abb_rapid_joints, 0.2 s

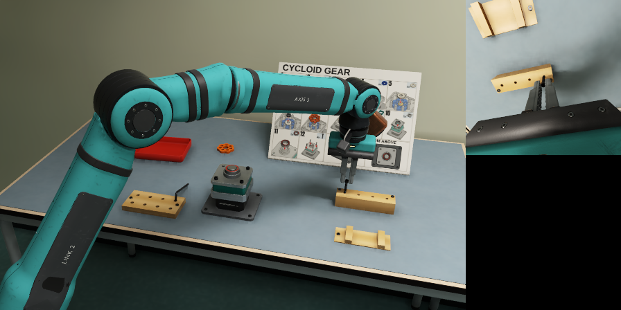R joints 52 28 76 0 75 -47, 589 -686 82, 0 0 -100, 10 99 0, 9. Camera -499 -557 749, 86 14 -49, 15 -99 -1
MoveAbsJ [52.5,28.0,76.3,0.2,75.4,-46.6], vmax, fine, tool0;
g_MoveTo 8.9;

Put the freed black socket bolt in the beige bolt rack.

MoveAbsJ [52.4,28.2,76.9,0.2,74.6,-46.6], vmax, fine, tool0;
g_MoveTo 0.0;
